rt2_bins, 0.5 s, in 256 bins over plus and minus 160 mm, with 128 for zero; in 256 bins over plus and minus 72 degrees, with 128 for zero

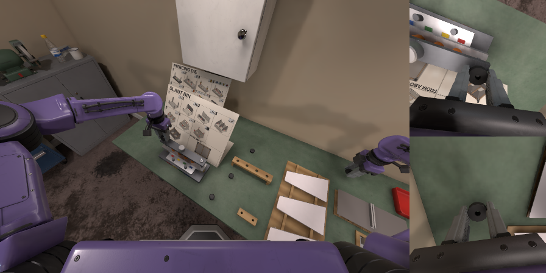R 405 -708 43, 0 0 -100, -92 39 0, 32. L 544 202 138, 0 0 -100, 39 92 0, 31. Base. Head 0 52. Camera 125 0 675, 62 0 -79, 0 -100 0

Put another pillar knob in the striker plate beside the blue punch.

0 128 128 132 128 128 128 255 128 128 128 128 128 128 197 128 128 128 128 128
